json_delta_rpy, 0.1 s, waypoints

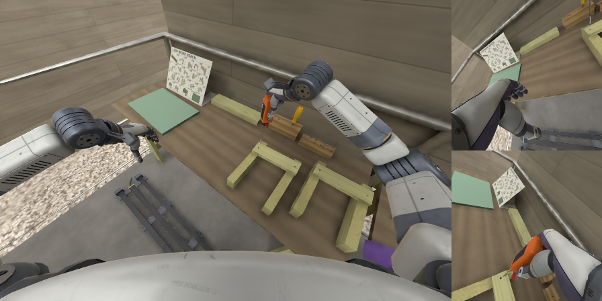R 615 -164 307, 7 13 -99, 99 13 9, 37, tips 13 17 128, 21 70 129, 2 69 125, -10 42 58, -22 41 53. L 470 284 253, 0 0 -100, -96 26 0, 81, tips 15 1 125, 21 -95 125, 4 -95 126, -12 -96 122, -27 -94 107. Base. Head 0 52. Camera 126 0 684, 62 0 -79, 0 -100 0

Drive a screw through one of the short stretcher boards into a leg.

{"right": {"position": {"x": -1.6, "y": 1.6, "z": -8.5}, "rotation": {"roll": 0.4, "pitch": 0.7, "yaw": 0.0}, "grip": 0.22, "thumb": {"thumb_x": 0.5, "thumb_y": 20.4, "thumb_z": -2.5}, "index": {"index_x": -0.1, "index_y": -7.8, "index_z": -1.0}, "middle": {"middle_x": 1.4, "middle_y": -15.8, "middle_z": -6.7}, "ring": {"ring_x": 0.1, "ring_y": 0.3, "ring_z": -0.4}, "little": {"little_x": 0.2, "little_y": 0.0, "little_z": 0.0}}, "left": {"position": {"x": -0.3, "y": -0.1, "z": -0.1}, "thumb": {"thumb_x": 0.1, "thumb_y": -0.5, "thumb_z": -0.2}, "middle": {"middle_x": 0.2, "middle_y": -0.8, "middle_z": -0.6}, "ring": {"ring_x": 0.1, "ring_y": 0.3, "ring_z": 0.0}, "little": {"little_x": -0.2, "little_y": -1.4, "little_z": -0.1}}, "base": {"forward": -0.6, "left": -0.8, "turn_left": 0.0}, "head": {"pan": -0.1, "tilt": 0.0}}
